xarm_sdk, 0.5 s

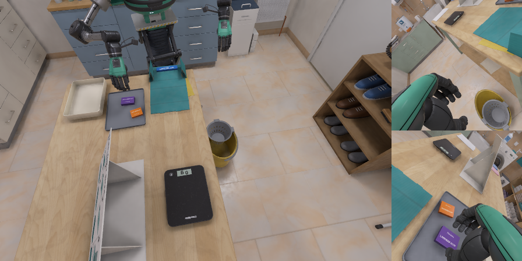R 539 -282 985, -1 0 -100, 98 -20 -1, 39, tips 15 19 124, 21 74 125, 4 74 125, -12 74 121, -28 77 109. L 441 281 997, 0 0 -100, -94 34 0, 36, tips 15 -21 124, 21 -72 125, 4 -72 125, -13 -73 122, -28 -75 110. Base. Camera 1352 -198 1657, -52 18 -83, 35 94 -2
right.set_servo_cartesian([538.5, -281.8, 985.3, -179.5, 0.0, 78.7])
right.set_gripper_position(348)
right.move_thumb(14.5, 19.4, 124.2)
right.move_index(21.1, 73.9, 125.0)
right.move_middle(4.0, 73.6, 125.2)
right.move_ring(-12.4, 74.3, 121.2)
right.move_little(-28.1, 76.5, 109.5)
left.set_servo_cartesian([441.3, 280.9, 997.0, -179.9, 0.0, -110.1])
left.set_gripper_position(320)
left.move_thumb(14.7, -21.1, 123.8)
left.move_index(21.5, -72.3, 125.4)
left.move_middle(3.8, -72.1, 125.0)
left.move_ring(-12.6, -72.9, 121.7)
left.move_little(-27.9, -75.1, 109.6)
base.move(0.0, 0.0, 0.0)

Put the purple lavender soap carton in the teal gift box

right.set_servo_cartesian([557.2, -311.5, 956.1, -179.9, 0.1, 78.7])
right.set_gripper_position(353)
right.move_thumb(14.6, 19.4, 124.3)
right.move_index(21.2, 73.9, 125.0)
right.move_middle(4.0, 73.7, 125.2)
right.move_little(-28.0, 76.7, 109.4)
left.set_servo_cartesian([441.2, 281.0, 996.9, -179.9, 0.0, -110.1])
left.move_thumb(14.7, -20.9, 123.8)
left.move_middle(3.8, -72.2, 125.0)
left.move_ring(-12.6, -73.0, 121.7)
left.move_little(-27.9, -75.2, 109.6)
base.move(0.1, -0.1, 0.0)
